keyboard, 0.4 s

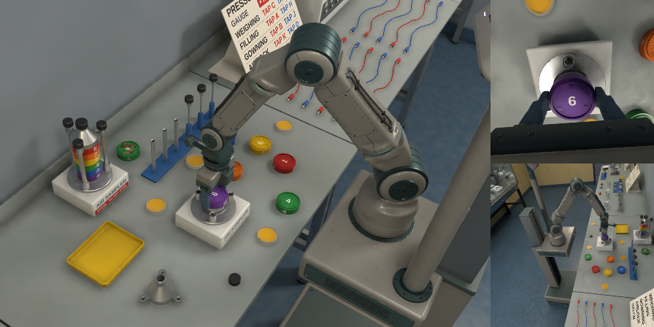R 11 1141 1004, 0 100 0, 52 0 86, 70. Base. Camera 1249, 6 71 70, 100 -8 0

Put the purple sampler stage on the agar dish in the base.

> a1 f8 w1 i1 e1 x6
